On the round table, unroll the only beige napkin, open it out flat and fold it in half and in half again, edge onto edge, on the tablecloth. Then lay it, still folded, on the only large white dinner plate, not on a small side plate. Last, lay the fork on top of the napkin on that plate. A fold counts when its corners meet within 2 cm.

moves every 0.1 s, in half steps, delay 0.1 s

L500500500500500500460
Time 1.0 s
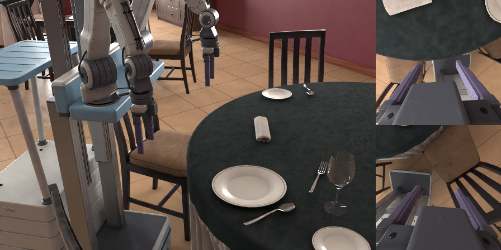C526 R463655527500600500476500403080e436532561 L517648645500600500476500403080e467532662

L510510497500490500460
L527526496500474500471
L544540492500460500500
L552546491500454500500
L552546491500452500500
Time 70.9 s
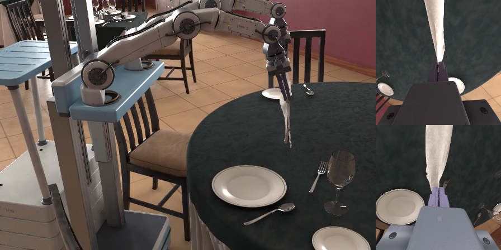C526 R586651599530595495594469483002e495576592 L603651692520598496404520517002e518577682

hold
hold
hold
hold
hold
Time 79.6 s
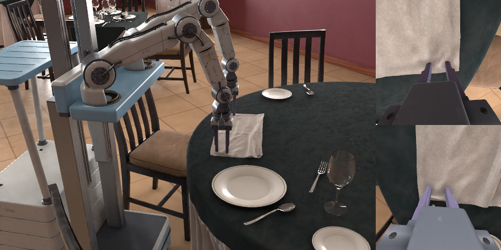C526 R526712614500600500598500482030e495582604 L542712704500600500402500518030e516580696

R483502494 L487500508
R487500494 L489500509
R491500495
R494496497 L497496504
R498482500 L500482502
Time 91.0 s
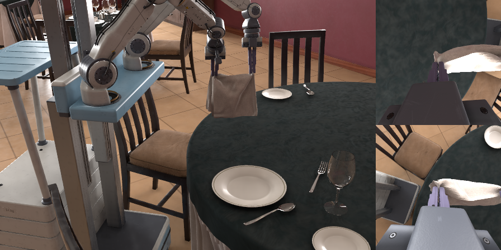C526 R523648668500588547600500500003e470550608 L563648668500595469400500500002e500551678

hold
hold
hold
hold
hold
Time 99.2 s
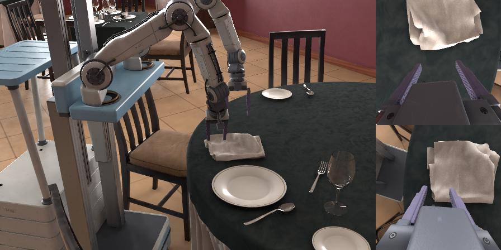C526 R521693607500593536600500500053e491566583 L549694655500593464400501504044e515569675

R495504489492500497500 L537502380512498502500
R495506489490500497500 L539504380512498502500
R495506489490500499500 L539506380512498502500
R495510489490500499500 L539510382514498504500
R495512489490500497500 L537512382516498504500
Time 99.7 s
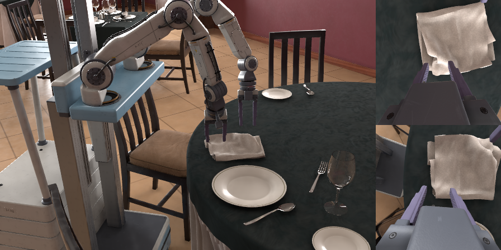C526 R520694605502595530600498500053e490566584 L558695629498596474400499503044e516574655

R495518489488500496500 L536516384518498502500
R495522491484500496500 L536522386520498503500
R495534491480502495500 L533532398524498503500
R497546494480502495500 L528544413527498506500
R499554496484500496500 L518552446522498503500
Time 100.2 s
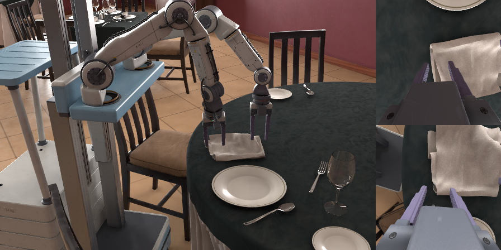C526 R519699603505598520600495500053e492568588 L564699608495599488400495502044e517591636

R500556498 L510554475
R500548498 L503548494
R498540498 L500540498
R500532498 L500534500
R500526500 L500526500
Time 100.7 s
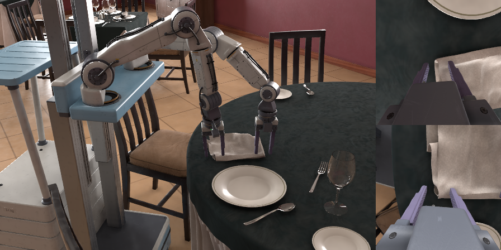C526 R519710602506599515600494500053e496577590 L566711603494600495400494501044e517603633

R502516500 L500518500
hold
hold
R500508500500500500493 L500506500500500500495
hold
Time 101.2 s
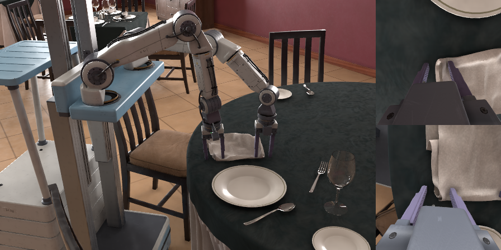C526 R519711602506599515600494500052e496578590 L566712603494600495400494500043e517605632

R506508501 L500506500
R508508501
R508508501500500498489 L500506500500500502491
R512508502 L496504499
R526506502501500496488 L492504501500500502491
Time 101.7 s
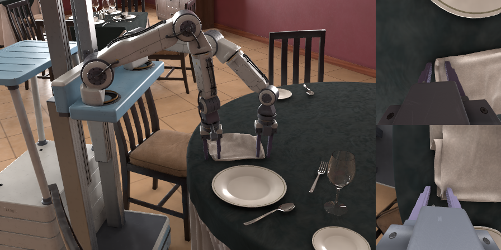C526 R517712603505599515600495500036e496578590 L566712603494600495400494500029e517605632

R532506500 L488504500
R524504501500500498489 L488504500500500500490
R524506501 L486504500
R520504501500502500494 L486504500500500500494
R518504501 L484504500500500500494
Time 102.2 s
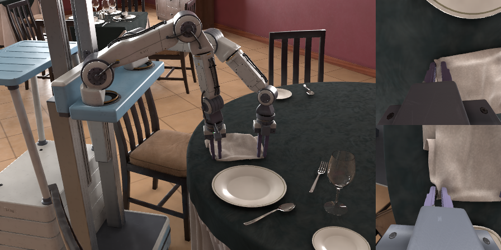C526 R522712603507599515600493500006e497579590 L564712602494600495400494500004e517602632

R516506500 L486506502
R516504500 L484504502
R516504500 L484504502
R514504500
R506500501 L492500499
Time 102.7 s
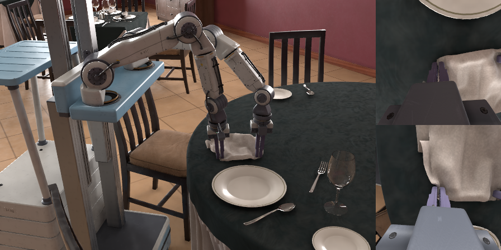C526 R525712603507599515600493500006e497579590 L561712603495600495400495500003e516599632

R502490500 L498490500
R498476500 L500476500
R494452499500498500495 L506452501
R492438501 L506438501
R494450501 L506448499
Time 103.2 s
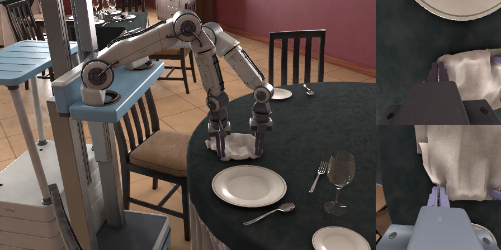C526 R525707603507599515600493500003e494574589 L561707603494600495400494500003e515594632

R496474501
hold
hold
hold
hold
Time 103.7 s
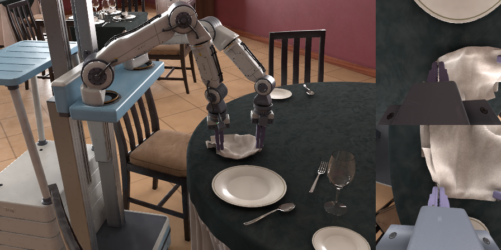C526 R524702603506599515600494500003e493571589 L562702603494600495400494500003e515592632

hold
R498462514506502503500 L500462516498500498500
R498426530509502507500 L502426531497500495500
R498398546513500510500 L504396547497500492500
R496396554515500510500 L502394557497500492500
R498402560515500508500 L503400565495500493500
R498404570516500504500 L502404573492500497500
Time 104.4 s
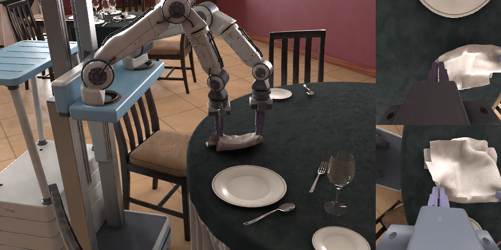C526 R524685610502597523600499499003e485559590 L562685610499600493400499500003e511573640

R499412579516500502500 L501412579490500499500
R500416585516500500500 L502418583490500501500
R500422589516500500500 L502424589490500501500
R499426593516500500500 L503428593490500503500
R499432597514500500500 L501432597490500501500
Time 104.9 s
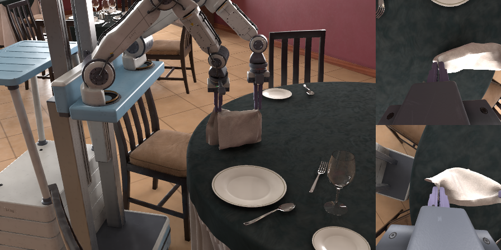C526 R524667628501594533600500499003e476551595 L563667628500599485400500500003e506558654

R500436599514500500500 L500436599490500501500
R502440601512500500500 L500440601490500501500
R502444603512500500500 L500446603490500501500
R501454605512500502500 L501454605490500501500
R501462607512500502500 L499464605490500501500
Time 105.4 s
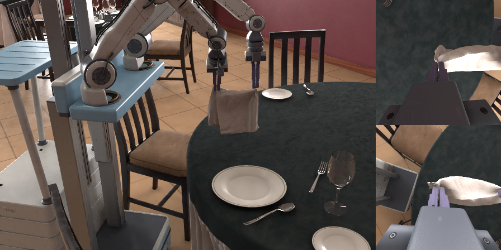C526 R524653650501591542600500499003e471549602 L563653650500597477400500500003e501551669

R502476601 L502476603492500501500
R501484597506500499500 L501486597494500501500
R501490593504500499500 L501492595496500501500
R500494587 L500496587496500501500
R502496561 L500498561
